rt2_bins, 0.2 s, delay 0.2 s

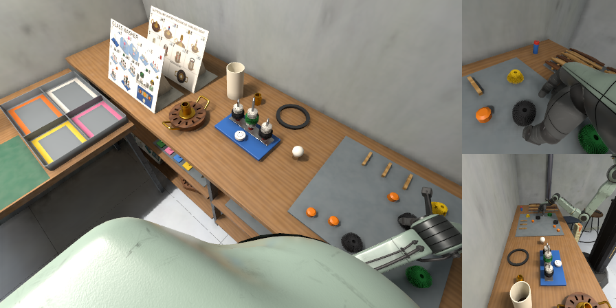R 628 -260 79, 37 20 -91, 44 -90 -1, 46, tips 20 12 149, 20 101 150, 8 52 89, -13 48 80. Base. Camera 83 47 767, 42 38 -82, 67 -74 0

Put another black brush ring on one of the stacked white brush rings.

0 128 128 128 128 128 128 153 128 128 128 128 128 128 128 128 128 128 128 128 128 128 128
